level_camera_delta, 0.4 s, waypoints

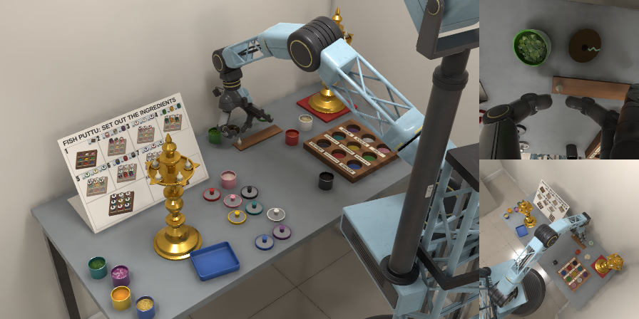R 3 1229 1670, 13 98 -17, 75 1 66, 21, tips 0 -24 158, 30 124 158, 0 21 160, -30 125 157. Base. Camera 1284, 0 63 78, 100 0 0

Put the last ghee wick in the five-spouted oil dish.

R505531499500500500501t500500500i500502499m500500500r500500500
